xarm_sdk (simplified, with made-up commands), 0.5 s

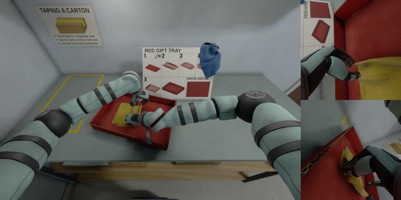R 490 93 806, 34 14 -93, 28 93 24, 0, tips 12 29 106, 18 40 105, 2 42 107. L 606 60 824, 11 36 -93, -45 85 28, 25, tips 13 -20 105, 17 -58 105, 3 -58 105. Base. Head 0 36. Camera 180 0 1311, 68 0 -73, 0 -100 0
right.set_servo_cartesian([490.1, 93.2, 806.4, 165.3, 15.8, 159.1])
right.set_gripper_position(0)
right.move_thumb(11.9, 28.7, 106.0)
right.move_index(18.3, 40.5, 104.9)
right.move_middle(2.3, 41.8, 107.1)
left.set_servo_cartesian([606.5, 60.3, 823.6, 163.3, 14.7, -156.5])
left.set_gripper_position(266)
left.move_thumb(13.1, -20.2, 104.6)
left.move_index(17.5, -57.8, 105.0)
left.move_middle(3.2, -58.3, 105.0)
base.move(0.0, 0.0, 0.0)
head.move(0.1, 36.1)

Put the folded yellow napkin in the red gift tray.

right.set_servo_cartesian([490.0, 93.4, 806.0, 165.3, 15.7, 159.1])
right.move_thumb(15.2, 54.4, 96.1)
right.move_index(16.1, 28.9, 99.8)
right.move_middle(4.1, 31.9, 102.2)
left.set_servo_cartesian([607.2, 61.7, 827.5, 163.3, 14.6, -156.5])
left.set_gripper_position(270)
left.move_thumb(13.0, -20.3, 104.6)
left.move_index(17.6, -58.2, 104.9)
left.move_middle(3.5, -59.0, 104.9)
head.move(0.2, 36.2)
